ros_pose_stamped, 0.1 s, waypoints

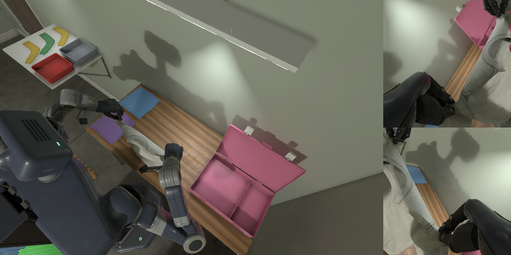R 351 -172 331, 13 10 -99, 81 57 16, 0, tips 16 40 125, 22 51 126, 8 49 126, -13 47 121, -27 49 109. L 351 164 332, 13 -10 -99, -80 57 -17, 0, tips 15 -39 125, 22 -51 126, 2 -48 125, -13 -47 122, -27 -49 109. Base. Camera 126 -399 1161, 43 25 -87, 59 -81 6
right_pose: {position: {x: 0.3507, y: -0.1722, z: 0.3308}, orientation: {x: 0.458, y: 0.885, z: 0.074, w: 0.036}}
right_gripper: {position: 0.0000}
right_thumb: {thumb_x: 0.0161, thumb_y: 0.0399, thumb_z: 0.1246}
right_index: {index_x: 0.0221, index_y: 0.0506, index_z: 0.1258}
right_middle: {middle_x: 0.0079, middle_y: 0.0490, middle_z: 0.1259}
right_ring: {ring_x: -0.0129, ring_y: 0.0474, ring_z: 0.1212}
right_little: {little_x: -0.0272, little_y: 0.0486, little_z: 0.1093}
left_pose: {position: {x: 0.3514, y: 0.1641, z: 0.3316}, orientation: {x: -0.455, y: 0.886, z: -0.075, w: 0.036}}
left_gripper: {position: 0.0000}
left_thumb: {thumb_x: 0.0146, thumb_y: -0.0394, thumb_z: 0.1248}
left_index: {index_x: 0.0215, index_y: -0.0508, index_z: 0.1258}
left_middle: {middle_x: 0.0020, middle_y: -0.0482, middle_z: 0.1250}
left_ring: {ring_x: -0.0128, ring_y: -0.0466, ring_z: 0.1218}
left_little: {little_x: -0.0272, little_y: -0.0492, little_z: 0.1091}
base: {forward: 0.0000, left: 0.0000, turn_left: 0.000}

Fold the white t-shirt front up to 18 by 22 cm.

right_pose: {position: {x: 0.3868, y: -0.1708, z: 0.2958}, orientation: {x: 0.486, y: 0.871, z: 0.063, w: 0.038}}
right_thumb: {thumb_x: 0.0198, thumb_y: 0.0755, thumb_z: 0.1052}
right_index: {index_x: 0.0188, index_y: 0.0284, index_z: 0.1147}
right_middle: {middle_x: 0.0054, middle_y: 0.0388, middle_z: 0.1203}
right_ring: {ring_x: -0.0128, ring_y: 0.0481, ring_z: 0.1216}
right_little: {little_x: -0.0271, little_y: 0.0486, little_z: 0.1094}
left_pose: {position: {x: 0.3874, y: 0.1655, z: 0.2966}, orientation: {x: -0.487, y: 0.870, z: -0.065, w: 0.037}}
left_gripper: {position: 0.0005}
left_thumb: {thumb_x: 0.0193, thumb_y: -0.0750, thumb_z: 0.1062}
left_index: {index_x: 0.0185, index_y: -0.0280, index_z: 0.1149}
left_middle: {middle_x: 0.0046, middle_y: -0.0388, middle_z: 0.1198}
left_ring: {ring_x: -0.0127, ring_y: -0.0473, ring_z: 0.1218}
left_little: {little_x: -0.0276, little_y: -0.0496, little_z: 0.1091}
base: {forward: 0.0000, left: -0.0001, turn_left: 0.000}
